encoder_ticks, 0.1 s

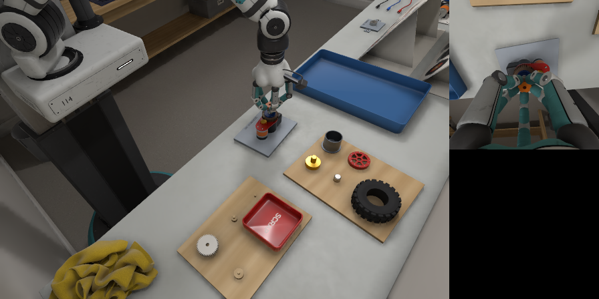R joints -38 41 96 0 43 -169, 506 348 112, 0 0 -100, -89 -45 0, 20, tips 0 -17 146, 17 -6 146, 11 15 146, -10 15 146, -16 -5 146. Torso joints 780. Camera 849 -212 680, -46 46 -76, 78 62 -9
1617,2517,3144,2046,2532,129,20,0,-17,146,17,-6,146,11,15,146,-10,15,146,-16,-5,146,780

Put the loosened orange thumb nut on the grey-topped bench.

1622,2496,3154,2049,2541,128,5,0,1,135,-12,5,126,-7,-7,126,8,-9,126,11,4,126,780
